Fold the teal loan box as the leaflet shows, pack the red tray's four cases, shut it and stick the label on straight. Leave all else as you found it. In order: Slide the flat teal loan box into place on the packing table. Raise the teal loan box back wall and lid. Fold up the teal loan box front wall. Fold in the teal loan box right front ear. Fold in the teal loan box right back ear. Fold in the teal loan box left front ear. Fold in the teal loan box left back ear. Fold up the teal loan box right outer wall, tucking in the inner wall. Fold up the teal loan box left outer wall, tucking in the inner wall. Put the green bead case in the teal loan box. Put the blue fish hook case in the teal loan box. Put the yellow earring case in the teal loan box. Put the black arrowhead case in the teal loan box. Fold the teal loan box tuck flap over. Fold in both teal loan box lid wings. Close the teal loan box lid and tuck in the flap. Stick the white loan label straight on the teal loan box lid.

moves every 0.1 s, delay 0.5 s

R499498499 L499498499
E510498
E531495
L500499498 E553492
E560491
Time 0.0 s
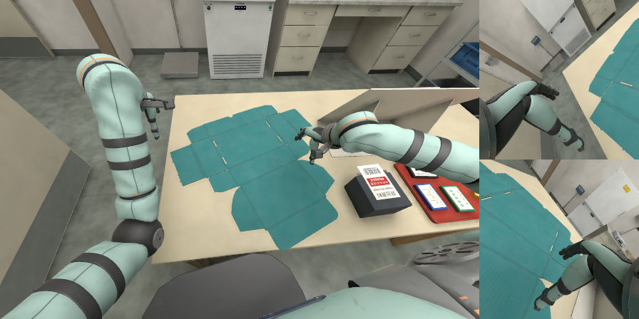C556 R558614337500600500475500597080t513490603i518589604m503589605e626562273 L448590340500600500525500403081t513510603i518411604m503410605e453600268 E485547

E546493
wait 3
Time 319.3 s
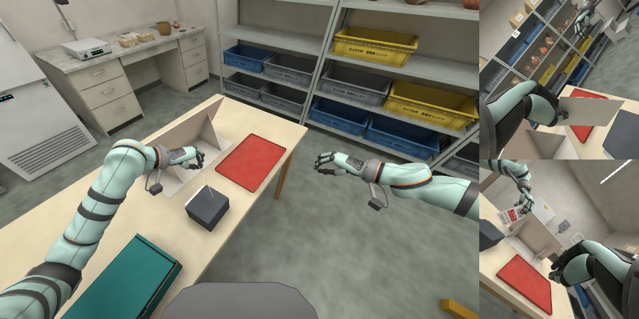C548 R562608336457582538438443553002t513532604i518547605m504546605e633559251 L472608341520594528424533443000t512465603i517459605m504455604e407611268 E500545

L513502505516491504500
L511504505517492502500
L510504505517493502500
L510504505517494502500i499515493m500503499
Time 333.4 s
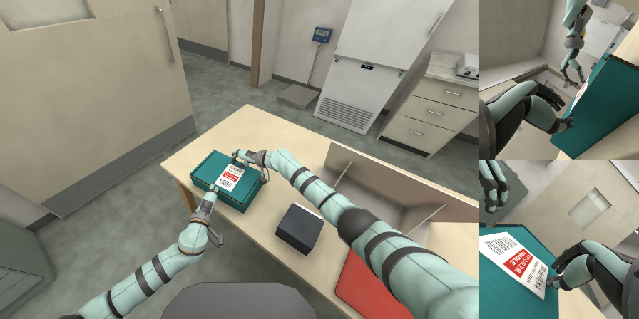C548 R499641371461589524426454550022t510515606i518550605m504551605e571601289 L477646337506569573474571435023t513479604i517444605m504444605e412622242 E500545

R501499500490506487500t502502500i500508500m500508500 L506509509t500497499i500502499m500501500e508502511
R500499500491506488500 Lt501491497i500507498m500502499e503500504
R500498500495503493500 Lt502485494i500511496m500504498
R500498498 Lt502483494i500511496m500505498
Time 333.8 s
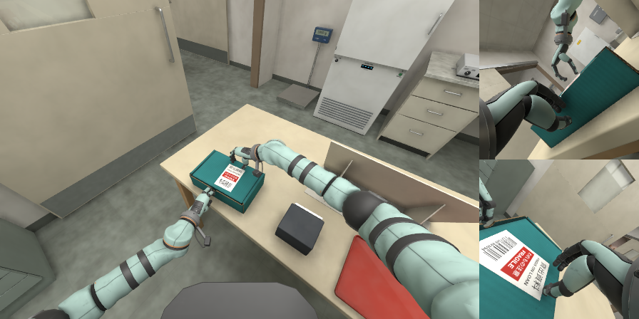C548 R500641371482597514424477561034t511511605i518557605m504558605e571593295 L475655339523574563474567431014t513475604i517449605m504448605e409620245 E500545

Lt501489496
R501498499500500500500 Lt499508503i500494502m500496502
hold
Lt500508503
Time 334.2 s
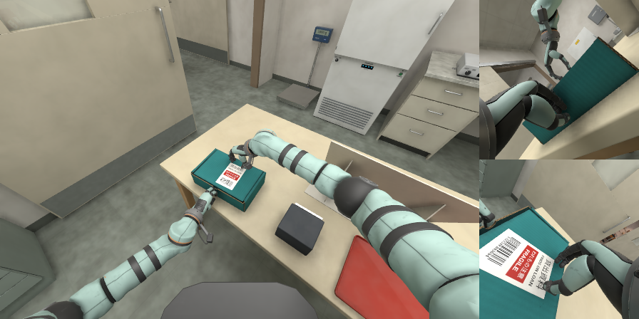C548 R500641371498600502427497568039t513513605i518565605m504565605e565587299 L476658341524574563473567431000t514466602i517456603m504452604e411620247 E500545

hold
R501498499 L501498499
hold
hold
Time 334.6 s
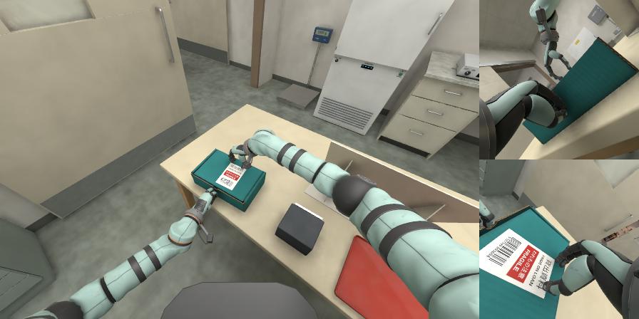C548 R500641371498600502426497568039t513513605i518565605m504566605e564587299 L476658341523574563473567431003t513467603i518452605m504451605e410620247 E500545

R490498503504501504500 L501499499
R479498506507501508500 Lm499499500
R478500507508501508500
R481502507508500508500
R488504504505500505500 Lm500499501
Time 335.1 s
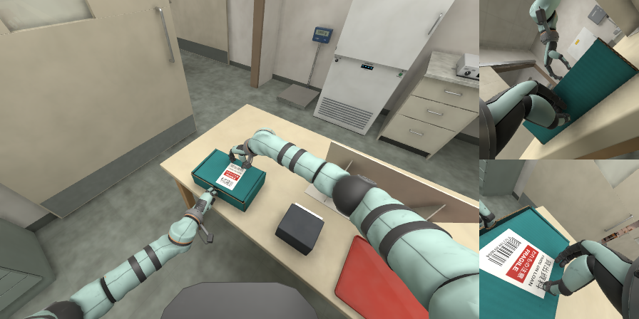C548 R500641371498600502426497568039t513513605i518565605m504566605e565587299 L477658341523574563473567431009t513471604i518450605m504450605e411620247 E500545

R496505500 Lm500500501
hold
hold
hold
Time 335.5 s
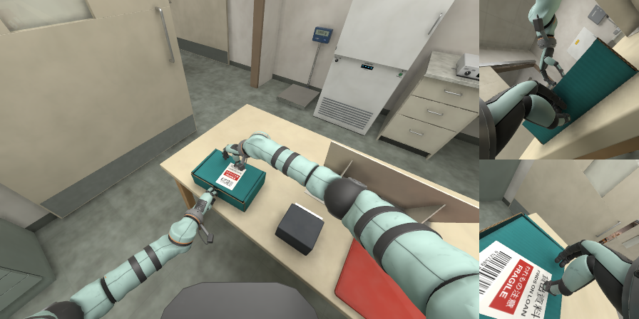C548 R491642375487598513428482567039t513513605i518565605m504566605e558589298 L477658341523574563473567431009t513471604i518450605m503450605e411620247 E500545

hold
R500500499
R501499499
R502499501
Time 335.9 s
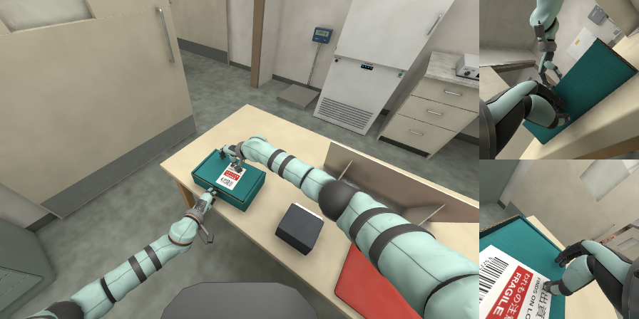C548 R490643376485598514429480567039t513514604i518565605m504566605e557590299 L477658342523574563473567431009t513471604i518450605m503450606e411620247 E500545

R503499502 Lm500500499
R503499503
R504499503
R503499502
R502499500t498499500
hold
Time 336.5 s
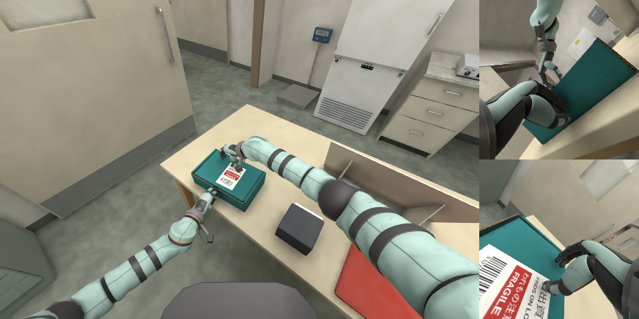C548 R490643377486598514429480567039t514513605i518565605m504566605e556589299 L477658342523574563473567431009t513471604i518450605m503450606e411620247 E500545

hold
Rt498499500
hold
R501498498t497499500
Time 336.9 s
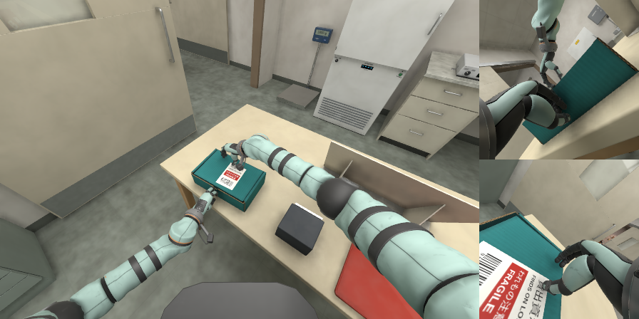C548 R491643378485598514429480567039t514513605i518565605m504566605e556589299 L477658342523574563473567431009t513471604i518450605m503450605e411620247 E500545

R502495497498500498500 L501498501
R504492494496500496500 L502498502
R511494488495500495500t501500500
R519499484494500493500e521498501 L501499500500501500500m501499501
R519502484494500494500
R516504487495500495500
